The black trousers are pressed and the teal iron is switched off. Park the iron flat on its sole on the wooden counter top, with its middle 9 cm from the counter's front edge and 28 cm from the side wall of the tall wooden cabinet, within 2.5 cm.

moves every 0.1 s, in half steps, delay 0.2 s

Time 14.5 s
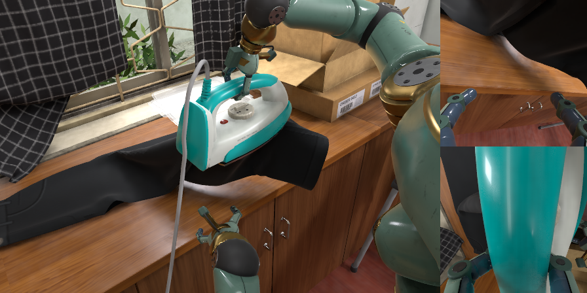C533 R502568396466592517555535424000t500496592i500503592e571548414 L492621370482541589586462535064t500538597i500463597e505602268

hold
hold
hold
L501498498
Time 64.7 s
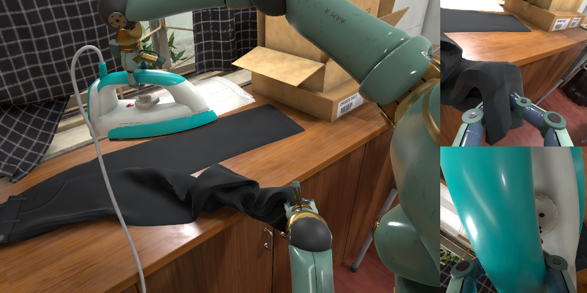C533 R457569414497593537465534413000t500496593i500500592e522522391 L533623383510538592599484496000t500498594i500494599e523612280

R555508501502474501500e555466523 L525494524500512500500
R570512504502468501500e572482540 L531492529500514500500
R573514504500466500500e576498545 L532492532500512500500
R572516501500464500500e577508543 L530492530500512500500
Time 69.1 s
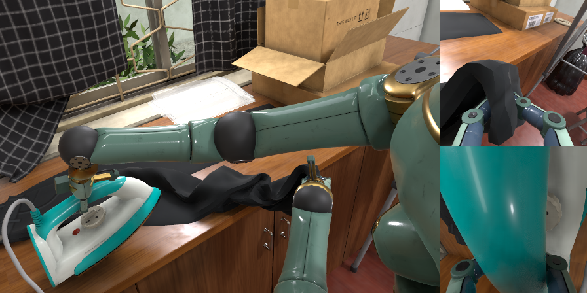C533 R427612374465591522546537419000t500496593i500500592e505576371 L546621397529538588596484476000t500498594i500494599e520602297

hold
hold
hold
hold
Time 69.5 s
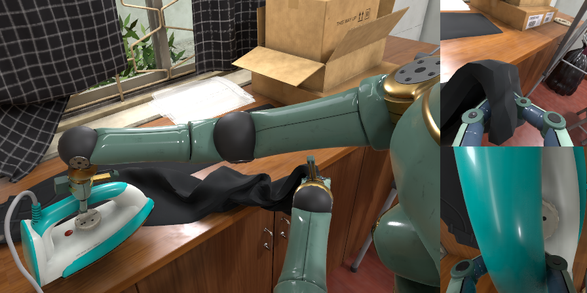C533 R427612374465591522546537419000t500496593i500500592e505576371 L546621397529538588596484476000t500498594i500494599e520602297

hold
hold
hold
hold
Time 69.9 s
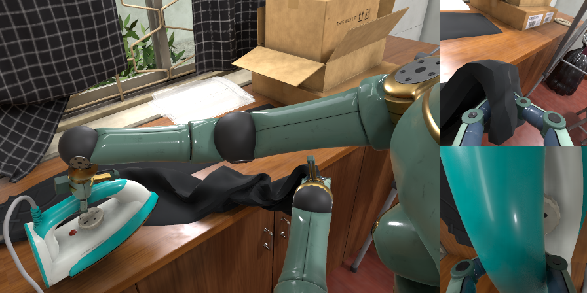C533 R427612374465591522546537419000t500496593i500500592e505576371 L546621397529538588596484476000t500498594i500494599e520602297

hold
hold
hold
hold
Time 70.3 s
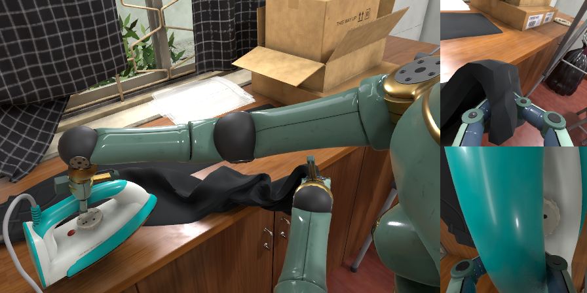C533 R427612374465591522546537419000t500496593i500500592e505576371 L546621397529538588596484476000t500498594i500494599e520602297

hold
hold
hold
hold
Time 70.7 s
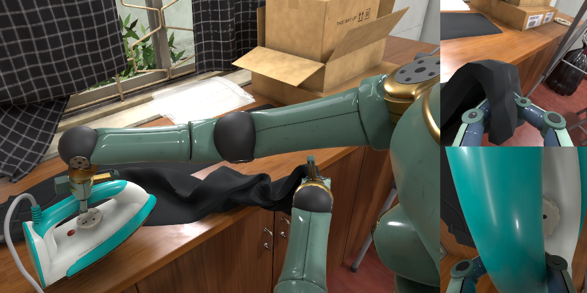C533 R427612374465591522546537419000t500496593i500500592e505576371 L546621397529538588596484476000t500498594i500494599e520602297

hold
hold
hold
hold
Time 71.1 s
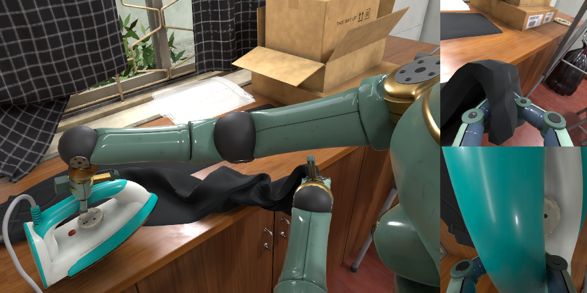C533 R427612374465591522546537419000t500496593i500500592e505576371 L546621397529538588596484476000t500498594i500494599e520602297

hold
R504498498502514501500
R504504498503530502500
R505506496503536502500
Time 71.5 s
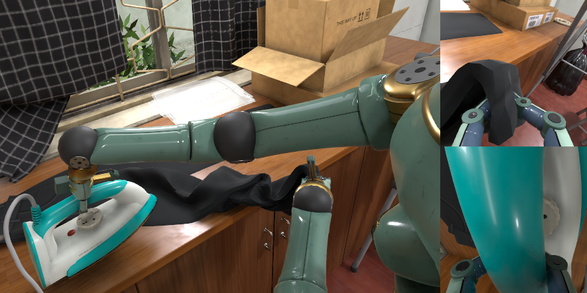C533 R427612374465591522545537419000t500496593i500500592e505576370 L546621397529538588596484476000t500498594i500494599e520602297

R503506495503534502500
R504508498503520502500
R504512498
R504516498
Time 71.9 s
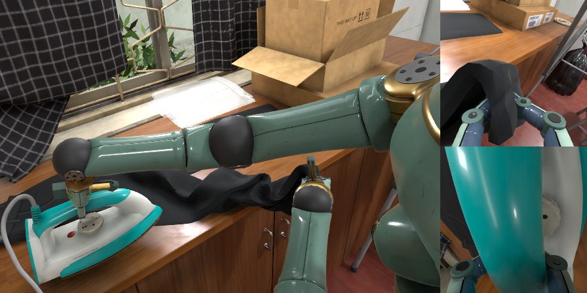C533 R427615374470590532525540412000t500496593i500500592e503575366 L546621397529538588596484476000t500498594i500494599e520602297

R505514496
R505514496
R505512496
R505504496
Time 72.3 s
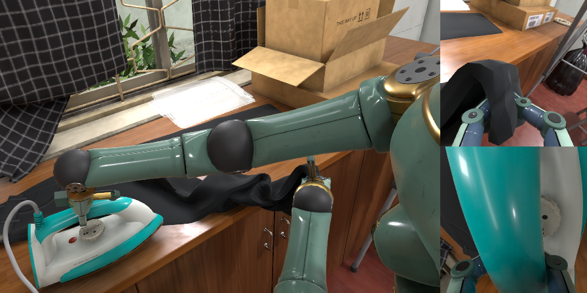C533 R427619374470590533522540411000t500496593i500500592e503576364 L546621397529538588596484476000t500498594i500494599e520602298

hold
hold
hold
hold
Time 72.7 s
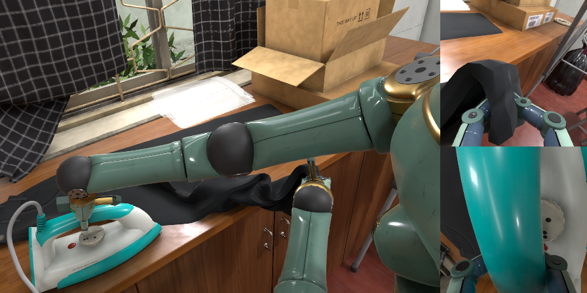C533 R427622374470590533523540411000t500496593i500500592e503577363 L546621397529538588596484476000t500498594i500494599e520602297

hold
R508486496t500522482i500473473
R509484494t500510494i500486491
R507482493t500499500i500500501
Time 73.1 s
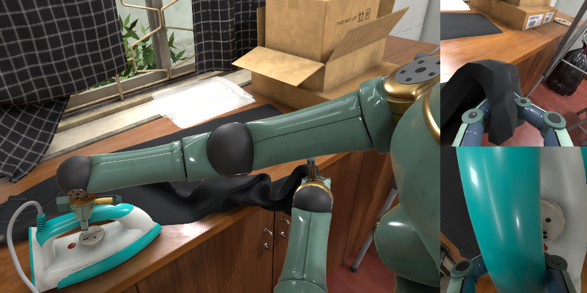C533 R427622374471590533523540411000t500496593i500500592e503577364 L546621397529538588596484476000t500498594i500494599e520602298

R507480493t500497500i500502500
R509482494t500496500i500503500
Rt500484501i500516501
R505490496t500474502i500529501
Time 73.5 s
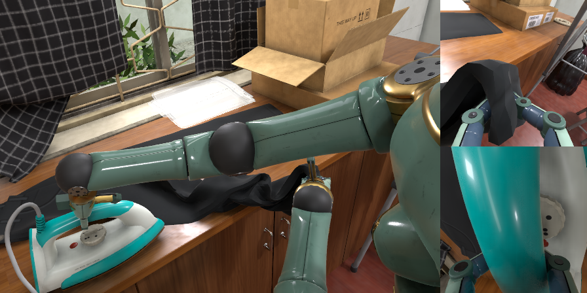C533 R427619373470589533522541411001t500493594i500505594e504578365 L546621397529538588596484476000t500498594i500494599e520602297

Ri500530499
Rt500488500i500525497
R504500498t500497500i500507500
Ri500496501
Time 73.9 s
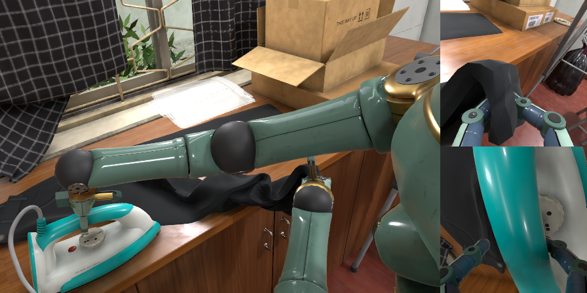C533 R428618373470589533522541411054t500468596i500534596e504578366 L546621397529538588596484476000t500498594i500494599e520602298

hold
Ri500495501
Re498508489
R505494496
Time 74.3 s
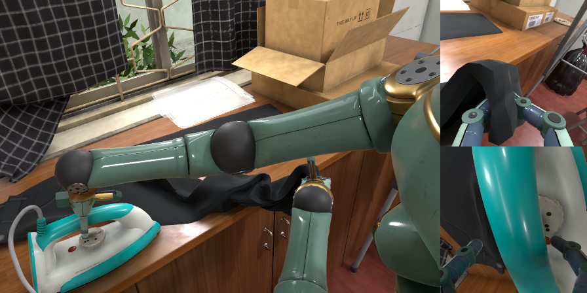C533 R428618373470590533522540411057t500467596i500535596e504578366 L546621397529538588596484476000t500498594i500494599e520602298

R512474489
R520448482
R530426474
R540412474
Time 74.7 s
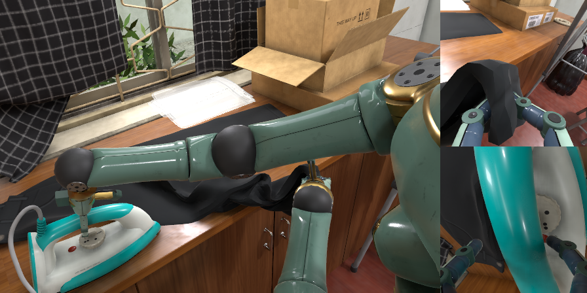C533 R429614371470590533523540411055t500467596i500533596e505580367 L546621397529538588596484476000t500498594i500494599e520602298

R553412490499502504500
R566420514498504506500
R574438537497504508500
R577456553497504508500
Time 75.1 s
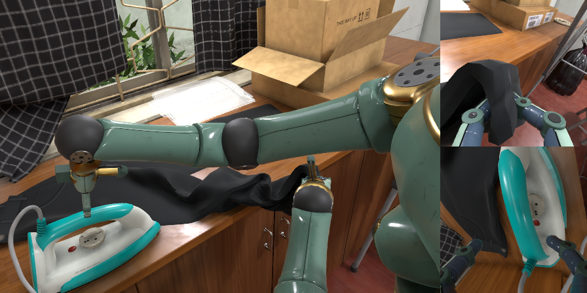C533 R437598368469589533521540411055t500467596i500533596e507580373 L546621397529538588596484476000t500498594i500494599e520602298

R580468564496504509500
R580472567496504509500e572496579
R580474567498504511500e583470588
R578474566498504511500e593454588
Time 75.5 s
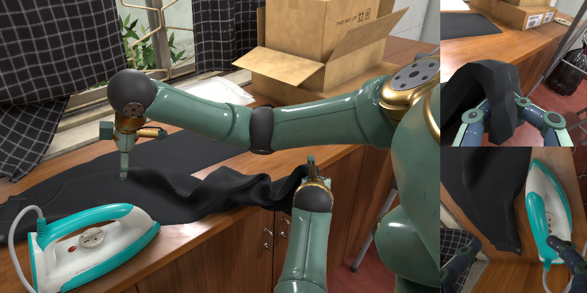C533 R456587381464588532515539409055t500467596i500533596e523582392 L546621397529538588596484476000t500498594i500494599e520602298

R581478566496504509500e603452576
R582484564496504509500e609452560
R577488553497504508500
R570494543497504508500
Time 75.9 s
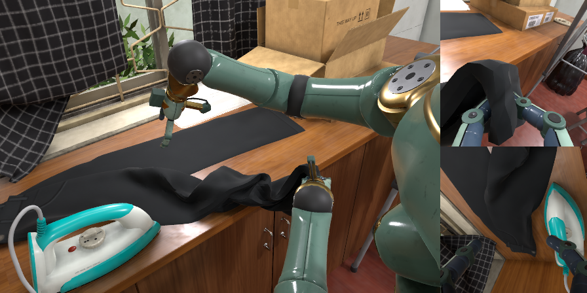C533 R471583395459586531510538408055t500467596i500533596e539574406 L546621397529538588596484476000t500498594i500494599e519602297

R563496539497504508500
R557498530499502509500e600336503
R552500523499502509500
R552502523497504508500
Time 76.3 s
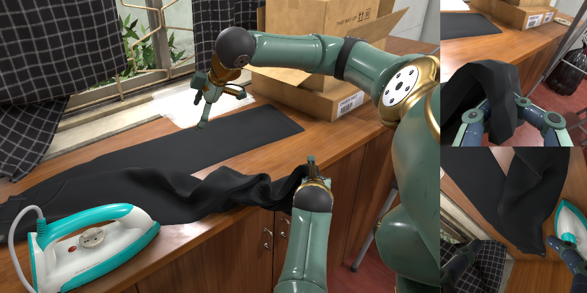C533 R488582407454583530504536407055t500467596i500533596e569547414 L546621397529538588596484476000t500498594i500494599e519602297

R557502530497504508500
R576506538496504509500
R593510542495506511500
R599510544495506514500
